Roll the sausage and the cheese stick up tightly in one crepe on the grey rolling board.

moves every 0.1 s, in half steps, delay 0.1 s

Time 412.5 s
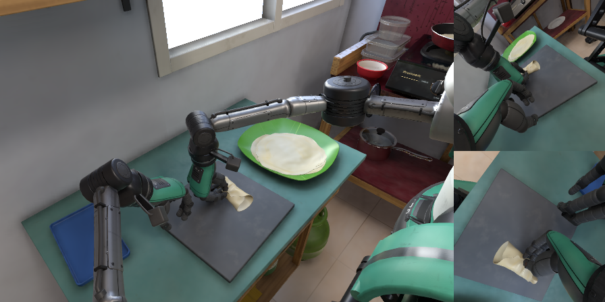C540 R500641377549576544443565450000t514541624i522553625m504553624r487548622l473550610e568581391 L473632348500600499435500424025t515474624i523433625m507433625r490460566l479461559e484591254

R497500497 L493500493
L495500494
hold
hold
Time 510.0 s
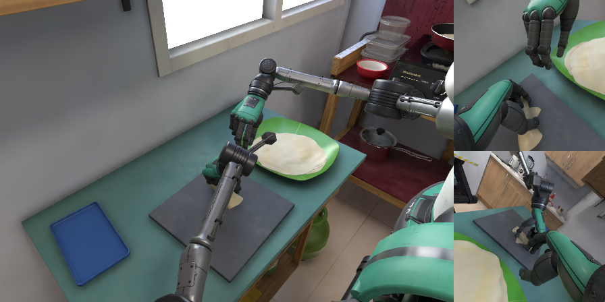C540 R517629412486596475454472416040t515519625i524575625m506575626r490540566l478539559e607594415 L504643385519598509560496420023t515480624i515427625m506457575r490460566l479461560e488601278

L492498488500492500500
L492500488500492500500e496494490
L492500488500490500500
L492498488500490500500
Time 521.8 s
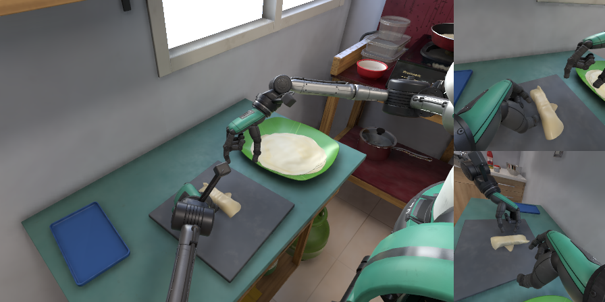C540 R512630397498592460402490481039t515509624i515583625m506543573r490540565l479540559e619594417 L491640367542580543573497432017t515476624i515430626m506456574r490460566l479461560e489597244

R494502487496522490500t500503500i500496500m500500501r500500501l500500501 L501508499t500500499
R494502487496522490500t500501500i500498500 L501508499
R494500487494522490500t500504500i500496500 L503508500
R492500485494522490500t500504500e496488504 L501506501
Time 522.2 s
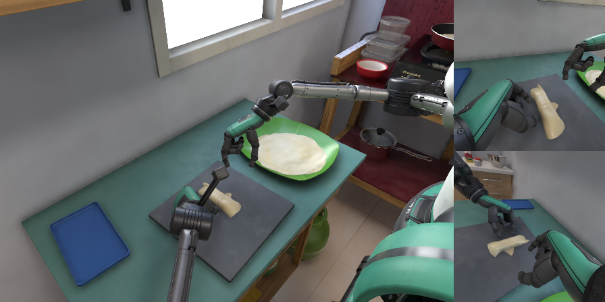C540 R510631394498590457400497498033t515513624i515578625m506543574r490540566l479539559e619593418 L491642366543579544573497432017t515476624i515430626m506456574r490460566l479461560e489597244

R492500485494522490500t500504500i500497500 L500504500
R494500487495524494500t500501500 L500502500
R494502484496524498500t500504500i500495500m500500498r500500499l500500499
R497502484497524500500t500499500i499500500m500500501r500500501l500500501
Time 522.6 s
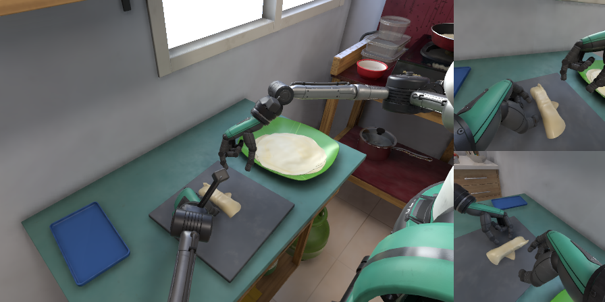C540 R509631391497588453401504513028t515517624i515575625m506543574r490540566l479539559e619592418 L491643366543579544573497432017t515476624i515430626m506456574r490460566l479461560e489598244

R497502484499526501500t500505499i500496499m500500499r500500499l501500500
R497502484497526503500t500502500i500499500m500500501r500500501l500500501
R497502484496524501500i501497500
R495504486496524501500t500504500i501495500m500500498r500501498l500500498
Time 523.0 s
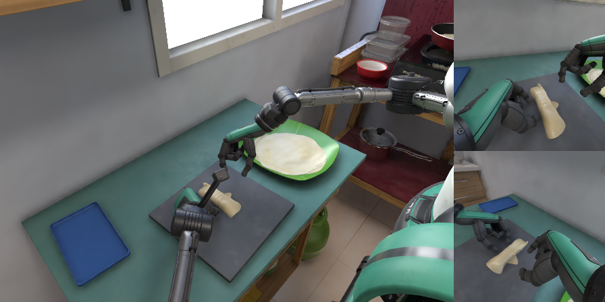C540 R507631387487587452406504534022t515520624i515572625m506543573r490540565l479539559e621592418 L491643366543579544573497432017t515476624i515430626m506456574r490460566l479461560e489598244

R494506484497526503500t499500500i500501500m500500501r500501500l501500500
R495508483497526503500t500504500i500497500m500501500r500500499l501500499
R493508483497524500500t500501500i499500500m500500502r500500501l500500501
R490508480497524500500t500502500i500498500m500500501
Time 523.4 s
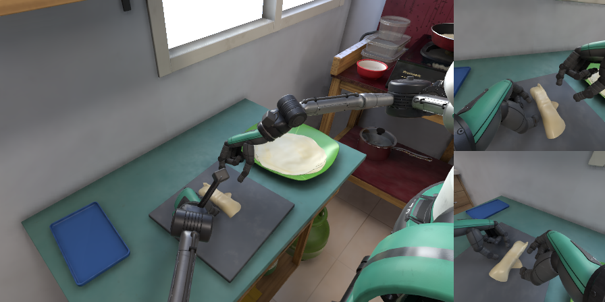C540 R505633384476585454414504551020t515522624i516570625m506543573r490541565l479539559e621595417 L491643367543579544573497432017t515476624i515430626m506456574r490460566l479461560e489598244

R487510479497524503500t500504499i500496499m500500498r500500498l500500498
R484510479497520503500t500501500i500499500m500501500r500500501l501500500
R483512481499516501500t500504499i500496499m500500498r500500499l500500499e475512490
R483512481t499499501i499502501m500500502r500500502l500500501
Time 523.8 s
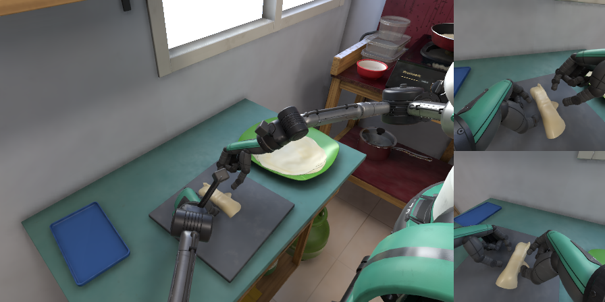C540 R502635380468584456424505564015t515526624i516567625m506544573r490540565l479539558e617599415 L491643366543579544573497432017t515476624i515430626m506456574r490460566l479461560e489598244

R485514484l500500501
R492510488t500498501
hold
hold
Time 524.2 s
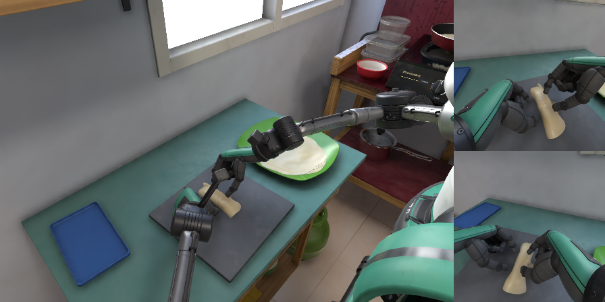C540 R499637377466584457426504567017t515525625i515569626m506543574r490540566l479539559e613601414 L491643366543579544573497432017t515476624i515430626m506456574r490460566l479461560e489598244

hold
R500500500 L501500501
R500502500 L503500503500498500500t500501500i500501499
R501504499501500501500 L503500503t500500501i500501500
R501504499 L505500503501498501500
